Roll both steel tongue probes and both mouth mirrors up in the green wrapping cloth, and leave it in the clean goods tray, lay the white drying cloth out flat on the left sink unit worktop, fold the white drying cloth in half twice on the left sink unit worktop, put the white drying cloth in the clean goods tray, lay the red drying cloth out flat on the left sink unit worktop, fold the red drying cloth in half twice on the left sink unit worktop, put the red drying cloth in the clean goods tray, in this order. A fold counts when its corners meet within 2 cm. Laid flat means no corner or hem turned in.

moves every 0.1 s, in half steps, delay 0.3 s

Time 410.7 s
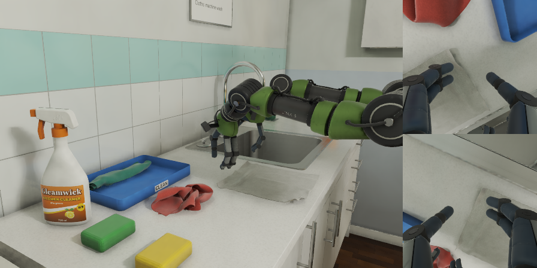C514 R544572520481598507598520492055t500463646i512535647m488535647e651529479 L521574482488598514456483588054t500536646i512465647m488465647e601530402

R600492444497510488500 L606508456487500490500
R602496448496512489500 L601512460489500489500
R606500453495512491500 L597516462491500488500
R606502459495512491500 L594516465491500488500
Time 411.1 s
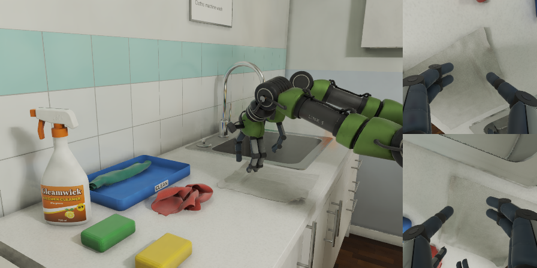C514 R559570510487599508598514486055t500463646i512535647m488535647e662540472 L539574474492599506457491590054t500536646i512465647m488465647e612540396

R593504466495510491500 L580516469493500489500
R572504473495508493500 L561512477
R545502482 L540508485497500495500
hold
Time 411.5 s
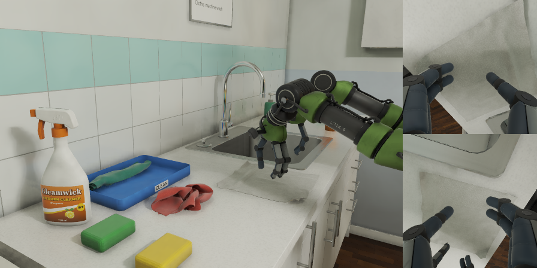C514 R576571503492600506597509480055t500463646i512535647m488535647e673547467 L554577468498600502456497590054t500536646i512465647m488465647e621545391

hold
R503500500
R503500500
hold
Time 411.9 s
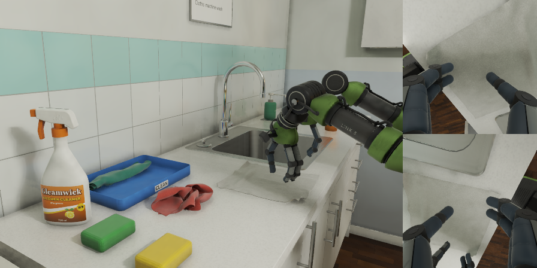C514 R581571501493600504597507478055t500463646i512535647m488535647e677549465 L559578466500600500456500590054t500536646i512465647m488465647e623547389

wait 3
R500500500
hold
hold
L501498498
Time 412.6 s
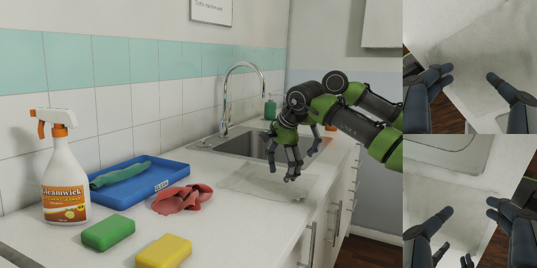C514 R581571501494600504597507478055t500463646i512535647m488535647e677549465 L559578466500600500456500590054t500536646i512465647m488465647e623547389

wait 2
L505500484504506495500
L509500466509510489500
L513504439512518482500
L518506420515522474500
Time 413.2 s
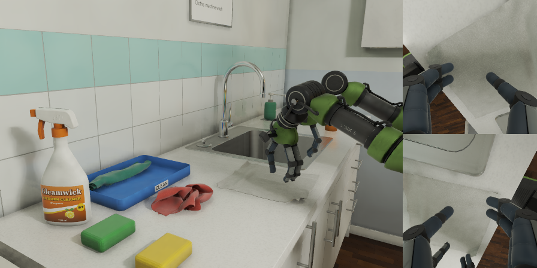C514 R581571501494600504597507478055t500463646i512535647m488535647e677549465 L559578466501600500457500590054t500536646i512465647m488465647e623547389

L520506406518526471500
L521506402519528469500
L521506402519530469500
L522508405519530469500
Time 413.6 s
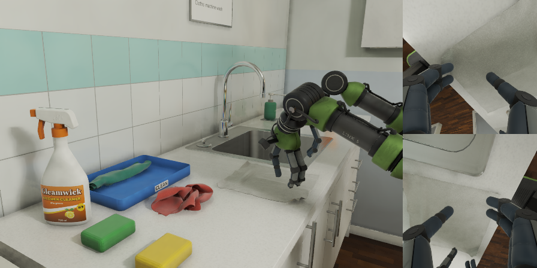C514 R581571501494600504597507478055t500463646i512535647m488535647e677549465 L562579455513599507467498594054t500536646i512465647m488465647e624549381

L519506418518526474500
L515504436515520478500
L509502459508512486500
L506500479
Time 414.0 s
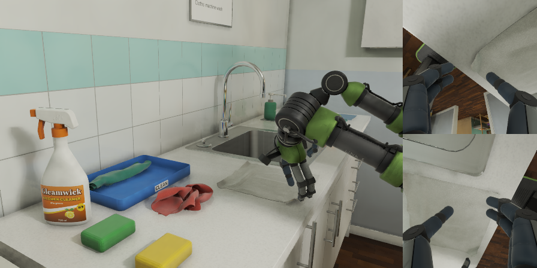C514 R581571501494600504597507478055t500463646i512535647m488535647e677549465 L565580440531594514481491598054t500536646i512465647m488465647e624551374

hold
hold
hold
L502500501493502499500
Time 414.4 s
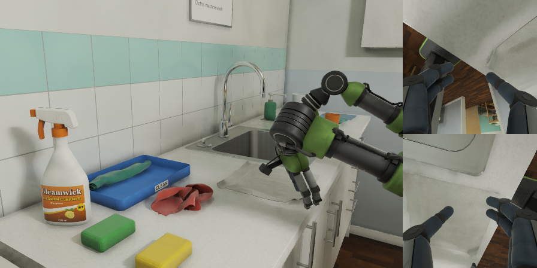C514 R581571501494600504597507478055t500463646i512535647m488535647e677549465 L566581435538591516486489598054t500536646i512465647m488465647e624551372

L499502504484504498500
L498506509471506498500
L499508512464506497500
L500508513464506497500
L500510510468506498500
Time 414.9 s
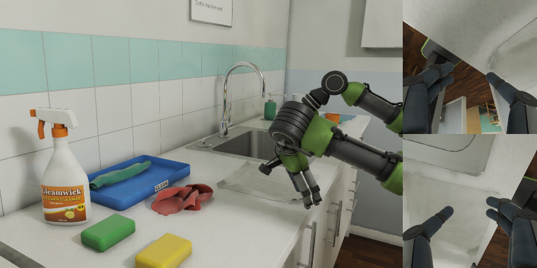C514 R581571501494600504597507478055t500463646i512535647m488535647e677549465 L566581435538592511487494599054t500536646i512465647m488465647e621550374

L502510507
L502512504
L500512503
L500510503
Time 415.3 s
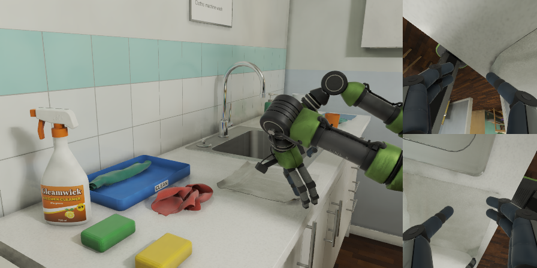C514 R581571501494600504597507478055t500463646i512535647m488535647e677549465 L565583436540591492491513599054t500536646i512465647m488465647e617547380

L499508504
L499506507
L498506509
L498504509
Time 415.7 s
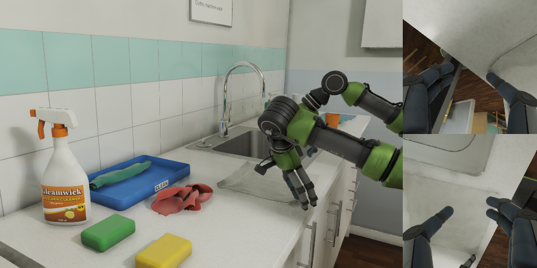C514 R581571501494600504597507478055t500463646i512535647m488535647e677549465 L565585437540591489491515598054t500536646i512465647m488465647e617547380

L499504507
L501502506
hold
L500500503
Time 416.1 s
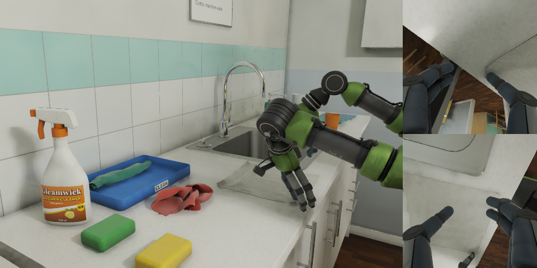C514 R581571501494600504597507478055t500463646i512535647m488535647e677549465 L565586438540591489491515598054t500536646i512465647m488465647e616547381

hold
hold
hold
hold
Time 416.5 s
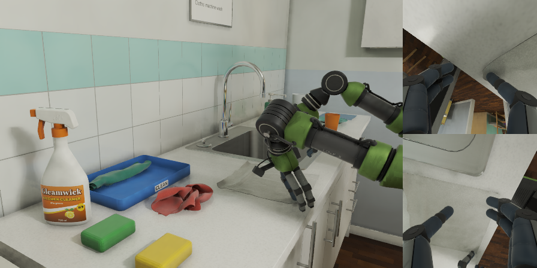C514 R581571501494600504597507478055t500463646i512535647m488535647e677549465 L565586439540591489491515598054t500536646i512465647m488465647e616547381

L503502500
L503504500
L503506500499500502500
L500504503
L499504507
